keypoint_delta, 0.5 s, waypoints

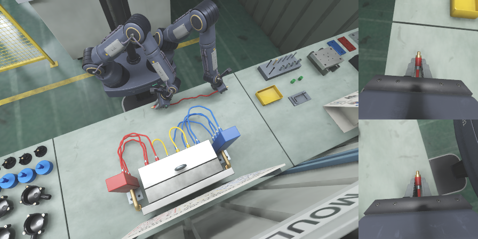R -130 997 503, -49 86 -11, -21 0 98, 15. L 293 983 628, 52 83 22, 39 0 -92, 15. Base. Camera 1019, 1 92 38, 100 -1 0

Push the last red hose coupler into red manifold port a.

R453395442534501466522501428 L406371428491503455520503430 B500500500
